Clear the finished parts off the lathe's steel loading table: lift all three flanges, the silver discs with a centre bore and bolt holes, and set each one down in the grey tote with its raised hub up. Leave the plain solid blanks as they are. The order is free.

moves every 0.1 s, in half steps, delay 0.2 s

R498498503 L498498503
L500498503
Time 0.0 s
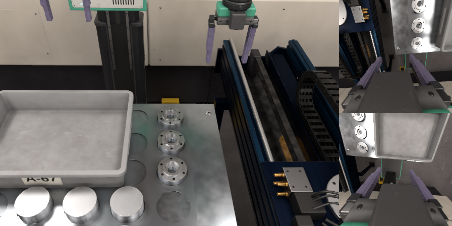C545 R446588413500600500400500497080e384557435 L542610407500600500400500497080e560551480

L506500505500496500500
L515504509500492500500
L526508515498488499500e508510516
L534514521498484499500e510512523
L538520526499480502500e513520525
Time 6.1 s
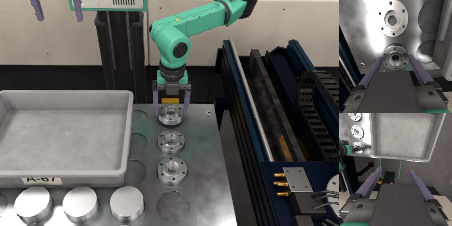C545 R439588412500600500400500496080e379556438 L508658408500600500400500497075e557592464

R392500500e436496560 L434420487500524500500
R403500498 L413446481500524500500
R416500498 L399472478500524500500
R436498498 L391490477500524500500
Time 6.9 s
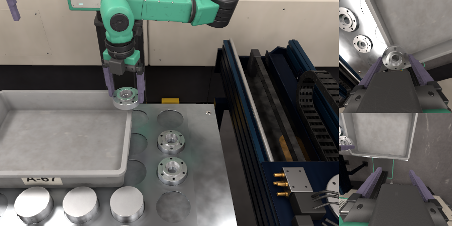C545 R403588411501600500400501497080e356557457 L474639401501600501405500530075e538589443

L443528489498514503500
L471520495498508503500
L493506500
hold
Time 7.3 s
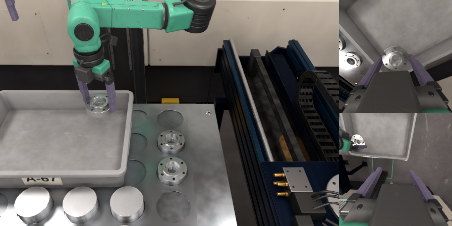C545 R403588411500600500400500497080e356557457 L458643398501600501409500542075e523590435

R502498504
hold
hold
L503498502
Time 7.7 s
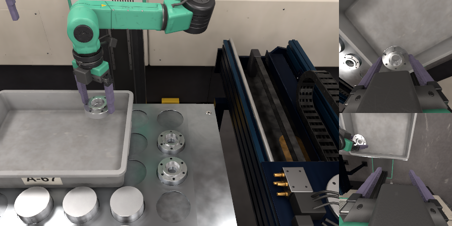C545 R403588411500600500400500497080e356557457 L458643397500600500410500543075e522590435

R502498504
L503498502
L503498502
hold
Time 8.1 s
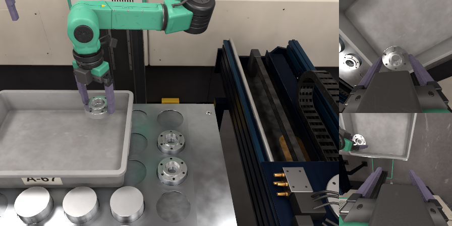C545 R403588411500600500400500497080e356557457 L458644397500600500410500543075e522590435

hold
L502530501
L502560501
R503498502 L502572504
L502566504
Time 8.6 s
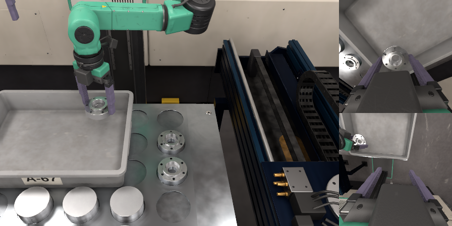C545 R403588412500600500400500497080e356557457 L458646397500600500410500543075e522591436

L500548503
L502526501
L502510501
hold
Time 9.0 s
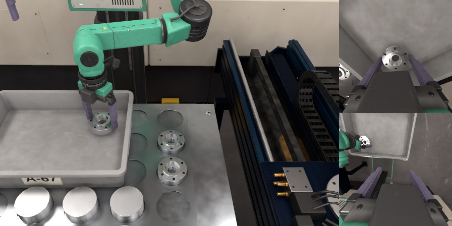C545 R403588411500600500400500497080e356557457 L458660397500600501410500543075e521597437

hold
hold
L502500504500500500514
hold
hold
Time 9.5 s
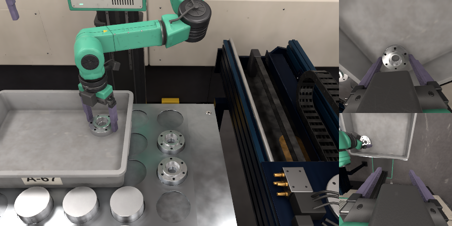C545 R403588412500600500400500497080e356557457 L458661397500600500410500543075e521598437

hold
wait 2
L502474501
L503448500
L508422499500494500500e507462490
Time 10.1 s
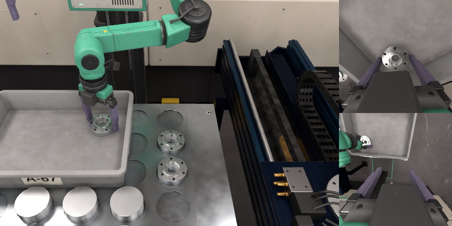C545 R403588412500600500400500497080e356557457 L458661398500600500410500543080e521598437

L520410497500486500500
L539410492500482500500
L560426488501480498500
L580450481501480498500
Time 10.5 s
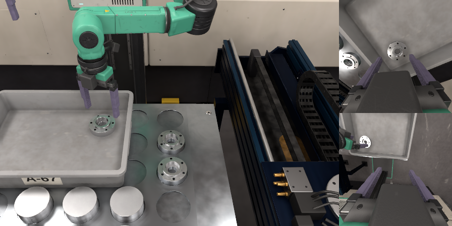C545 R403588412500600500400500497080e356557457 L461645397500600499407500537080e524591436

L594474476502480501500
L601490477502480501500
L601498477501480498500
L599502476500480497500
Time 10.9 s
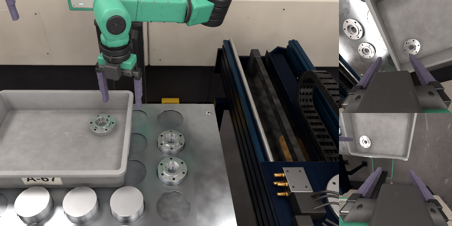C545 R403588412500600500400500497080e356557457 L478636392499600500403499523080e533587439

L595512478498480499500
L586534480500480500500
R500498503 L573556483500482500500e521512521
L550568488498484499500e512514514
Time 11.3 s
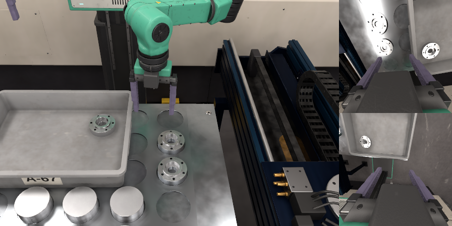C545 R403587412500600500400500497080e356557457 L499638387500600500400500508080e543587445

L528568496498486499500
L510556500498490499500
L504540501
L500520500
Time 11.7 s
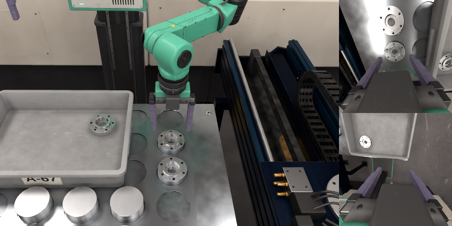C545 R403587412500600500400500497080e356557457 L508652384500600500400500497080e546590449

hold
hold
L500498503
L500500503
L500510503
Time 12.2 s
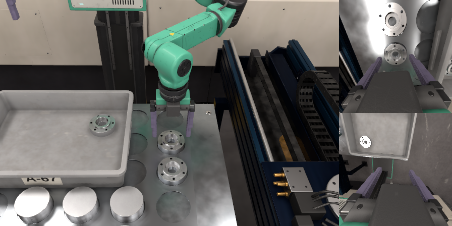C545 R403587412500600500400500497080e356557457 L508656384500600500400500496080e545592449

L499522502
L500528500
L502526501
L500520503
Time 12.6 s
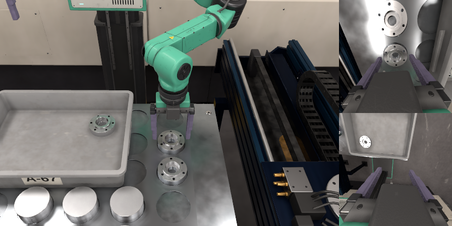C545 R403587412500600500400500497080e356557457 L508659384500600500400500496080e545593449

L500514503500500500500
hold
hold
hold
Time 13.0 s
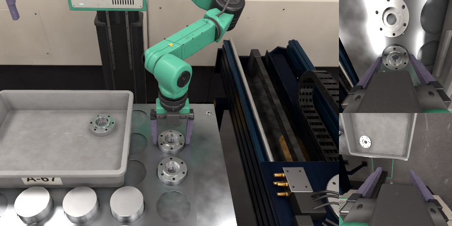C545 R403587412500600500400500497080e356557457 L508664384500600500400500496080e544595449

hold
hold
L499498502
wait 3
L500498503500500500460
L500498503500500500460
L500498503500500500460
L500498503500500500490
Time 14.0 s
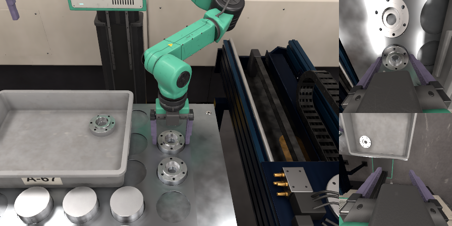C545 R403587412500600500400500497080e356557457 L508664384500600500400500496080e544595449

L500498503500500500490
L500498503500500500490
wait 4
L500478500
L499454502500502500500
L493428500500506500500
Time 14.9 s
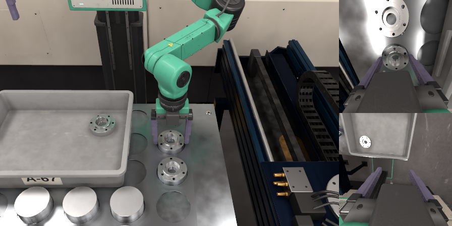C545 R403587412500600500400500497080e356557457 L508663384500600500400500496075e544595449

L483412499500512500500
L459410494500518500500
L436420488500520500500e464470465
L413446481500520500500e443476453
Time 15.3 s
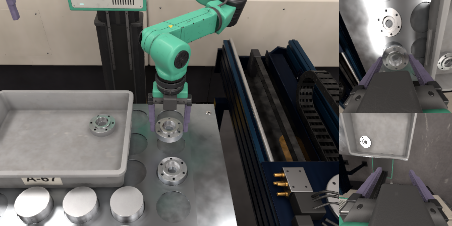C545 R403587412500600500400500497080e356557457 L506648383500600500400500502075e545591448

L400472479500520500500e428486452
L391488477500520500500
L390494479499520502500
L392500480497520500500
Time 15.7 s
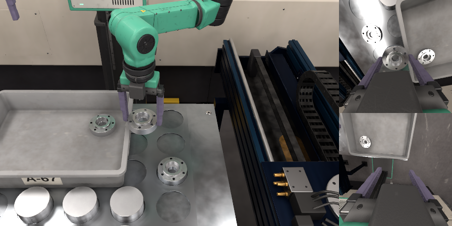C545 R403587411500600500400500497080e356557457 L487639379500600501402500517075e534586439

L397508479497518500500
L418520482497516500500
L443528489497512500500
L472520496
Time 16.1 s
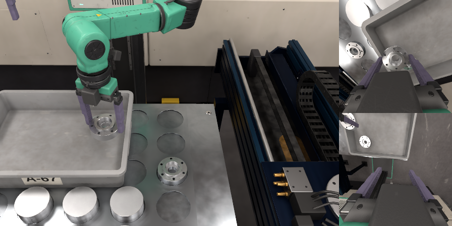C545 R403587412500600500400500497080e356557457 L464640374501600501405500531075e513585432

L494506501499502502500
hold
hold
hold
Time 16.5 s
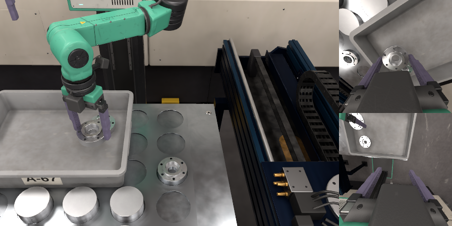C545 R403587412500600500400500497080e356557457 L459644373501600500406500535075e505586432

hold
L502530501
L503560502
L503572502
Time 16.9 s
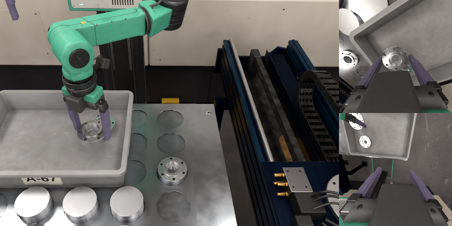C545 R403587412500600500400500497080e356557457 L459644373500600500406500535075e505586432

L502566501e487522507
L500548503e488516506
L502526504e494512505
L502508504e496504502
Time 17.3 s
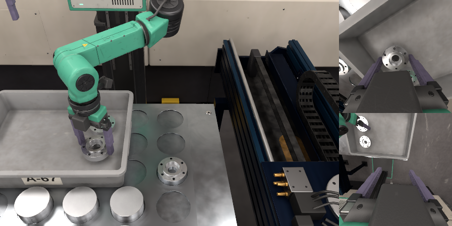C545 R403587411500600500400500497080e356557457 L459659373501600501406500535075e502592433

L503500502e497496500
hold
hold
L503500502500500500514
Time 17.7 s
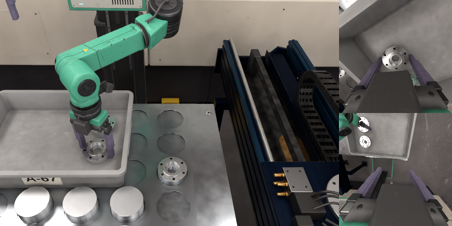C545 R403587412500600500400500497080e356557457 L459661373500600500406500535075e502593433

hold
hold
hold
L500498503
hold
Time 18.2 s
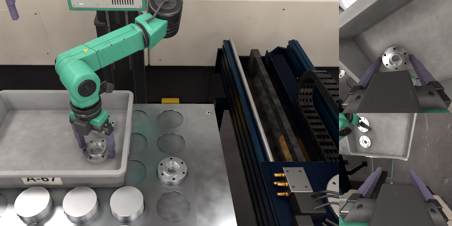C545 R403587412500600500400500497080e356557457 L459662373500600500406500535080e502593433

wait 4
L503498502
hold
hold
L502498504
hold
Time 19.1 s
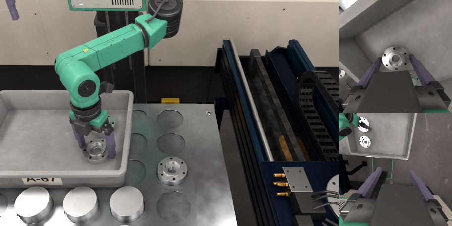C545 R403587412500600500400500497080e356557457 L459662373500600500406500535080e502593433

L502494504
L503474502
L503450502
L512424501497494500500
L521410499497488500500
L540412493497486500500
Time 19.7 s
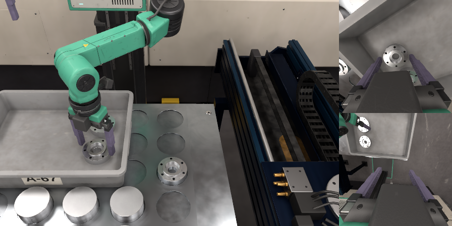C545 R403587412500600500400500497080e356557457 L459657373500600500406500535080e504591433

L560424488499484502500
L581450484499484502500
L594474479497484500500
L600490478497484500500e548492509
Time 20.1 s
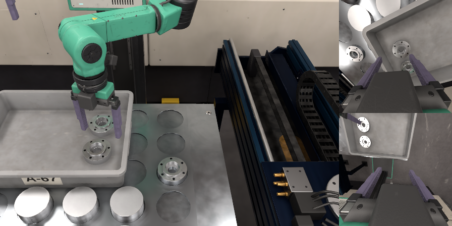C545 R403587412500600500400500497080e356557457 L467639371500600498403500525080e512585432

L601498480497484500500e545490510
L599504480496484499500
L597512479496484499500
L587534481497484500500
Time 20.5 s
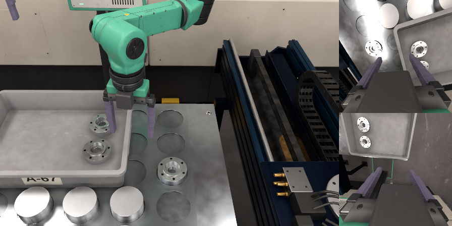C545 R403587412500600500400500497080e356557457 L487636366499600496401500514080e523583434

L572556485497484500500
L549566489496486499500
L526566495496488499500
L513556500
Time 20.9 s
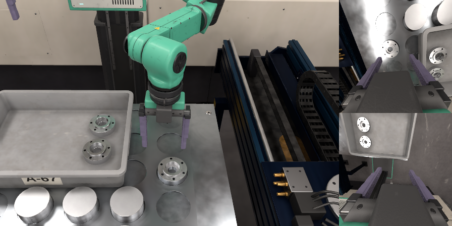C545 R403587412500600500400500497080e356557457 L505643362500600493400500502080e529586437

L503540502
L500520503
hold
hold
